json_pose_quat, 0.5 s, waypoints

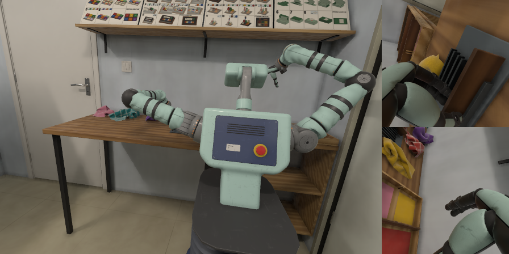R 456 -152 1135, 46 -16 -87, 57 81 15, 81, tips 13 -10 103, 18 89 104, 3 90 105. L 533 380 847, 38 1 -93, -2 100 0, 20, tips 12 -23 104, 18 -56 105, 3 -56 105. Base. Camera -656 111 1158, 95 13 -27, 15 -99 6
{"right": {"position": [0.456, -0.152, 1.135], "rotation": [0.251, 0.311, 0.916, -0.005], "gripper": 0.081, "thumb": [0.013, -0.010, 0.103], "index": [0.018, 0.089, 0.104], "middle": [0.003, 0.090, 0.105]}, "left": {"position": [0.533, 0.380, 0.847], "rotation": [0.192, -0.012, 0.981, 0.001], "gripper": 0.020, "thumb": [0.012, -0.023, 0.104], "index": [0.018, -0.056, 0.105], "middle": [0.003, -0.056, 0.105]}, "base": [0.000, 0.000, 0.000]}

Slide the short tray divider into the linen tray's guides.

{"right": {"middle": [0.003, 0.089, 0.105]}, "left": {"position": [0.533, 0.380, 0.844], "gripper": 0.015, "thumb": [0.012, -0.026, 0.104], "index": [0.018, -0.052, 0.105], "middle": [0.003, -0.052, 0.105]}}
